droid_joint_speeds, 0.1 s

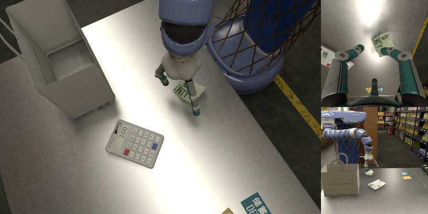R joints -9 32 -22 2 5 -34 -93, 713 345 92, 0 0 -100, -83 55 0, 90, tips 0 -37 151, 22 13 147, -84 49 139. Torso joints 528. Camera 871 581 671, -13 -32 -94, -88 47 -4

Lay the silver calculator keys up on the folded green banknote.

[0.27, -0.03, -0.16, 0.03, -0.13, 0.14, 0.46, 0.31, 0.000, -0.120, 0.000, 0.100, 0.060, 0.000, -0.100, 0.060, 0.000, 0.000]
